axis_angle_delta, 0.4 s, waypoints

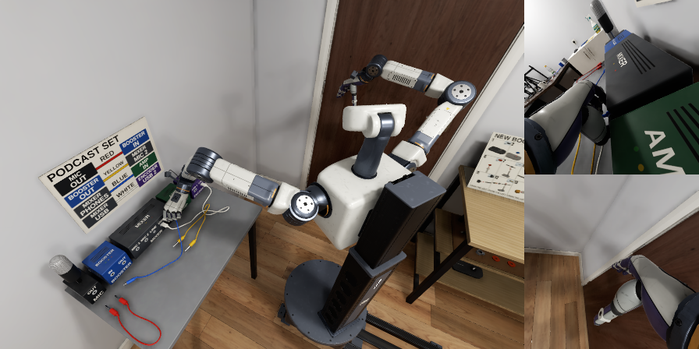R 517 -341 382, 0 0 -100, 100 0 0, 96, tips 15 -12 123, 21 106 124, 4 106 125, -13 107 122, -28 104 102. L 458 621 38, -12 22 -97, 65 -72 -24, 2, tips 17 -34 107, 19 -57 108, 6 -45 63, -11 -43 56, -22 -41 51. Base. Camera -331 564 939, 66 -33 -68, -45 -89 0

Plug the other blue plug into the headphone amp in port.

left position: -1.2 -1.4 3.5; gripper: 0.9; thumb: 0.0 0.4 0.0; index: -0.1 -0.7 -0.1; middle: 0.0 0.1 0.6; ring: 0.0 0.1 0.4; little: 0.0 0.1 0.4
base: 0.0 0.0 0.0
